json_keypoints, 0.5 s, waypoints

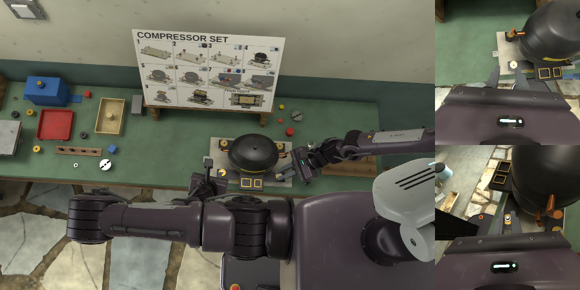R 322 75 57, -24 70 -67, 95 32 0, 13. L 291 305 130, 56 -10 -82, -17 -98 0, 32. Base. Camera -15 275 1339, 32 2 -95, 5 -100 0
{"right": {"points": [351.2, -9.3, 137.6, 306.7, 69.2, 56.9, 337.6, 79.8, 56.7]}, "left": {"points": [223.5, 317.3, 228.2, 286.5, 279.3, 129.9, 295.5, 330.8, 129.7]}, "base": [0.0, 0.0, 0.000]}

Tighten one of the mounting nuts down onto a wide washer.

{"right": {"points": [342.2, -11.9, 138.0, 310.5, 72.3, 57.2, 339.5, 78.1, 57.3]}, "left": {"points": [224.1, 317.6, 228.0, 287.0, 279.5, 129.7, 296.1, 331.0, 129.5]}, "base": [0.0, 0.1, 0.000]}
